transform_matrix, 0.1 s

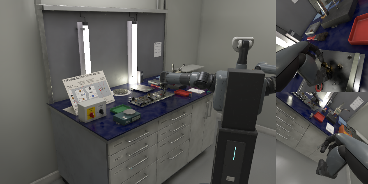R 520 -122 174, 0 0 -100, 54 84 0, 10, tips 17 28 108, 26 65 109, 6 44 75, -13 40 67. L 641 573 30, 6 10 -99, -93 -37 -9, 6, tips 17 -29 108, 25 -59 110, 6 -45 64, -14 -43 57. Base. Camera -1460 244 733, 91 26 -32, 27 -96 0
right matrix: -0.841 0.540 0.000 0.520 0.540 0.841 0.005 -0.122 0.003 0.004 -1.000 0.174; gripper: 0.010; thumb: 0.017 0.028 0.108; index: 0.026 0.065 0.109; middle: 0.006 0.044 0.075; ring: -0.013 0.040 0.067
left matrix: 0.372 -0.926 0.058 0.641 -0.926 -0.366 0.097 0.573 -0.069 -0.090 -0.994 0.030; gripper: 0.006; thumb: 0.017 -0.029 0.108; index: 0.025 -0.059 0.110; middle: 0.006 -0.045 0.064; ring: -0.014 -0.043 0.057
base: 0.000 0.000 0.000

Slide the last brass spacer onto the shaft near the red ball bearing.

right matrix: -0.841 0.540 0.000 0.520 0.540 0.841 0.005 -0.122 0.002 0.004 -1.000 0.174; index: 0.025 0.065 0.109; ring: -0.013 0.040 0.066
left matrix: 0.377 -0.920 0.104 0.639 -0.919 -0.358 0.168 0.572 -0.118 -0.159 -0.980 0.028; gripper: 0.000; thumb: 0.019 -0.041 0.103; index: 0.024 -0.050 0.105
